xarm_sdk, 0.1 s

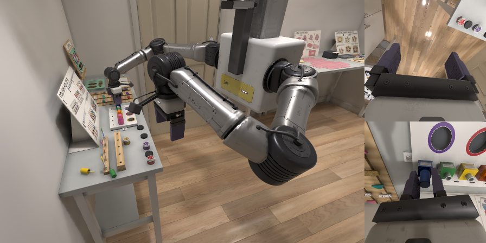R 528 -545 66, 0 0 -100, -12 99 0, 26. L 494 165 285, 0 0 -100, 0 -100 0, 94. Base. Camera 686 600 601, -40 -74 -53, -88 47 0
right.set_servo_cartesian([528.3, -544.9, 66.3, -179.8, -0.1, -173.3])
right.set_gripper_position(239)
left.set_servo_cartesian([494.2, 164.5, 285.1, 180.0, 0.0, 0.0])
left.set_gripper_position(850)
base.move(0.0, 0.0, 0.0)

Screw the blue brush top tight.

right.set_servo_cartesian([528.4, -545.8, 66.3, -179.8, -0.1, -144.8])
left.set_servo_cartesian([494.5, 164.5, 285.5, 180.0, 0.0, 0.0])
base.move(0.2, 0.0, 0.0)
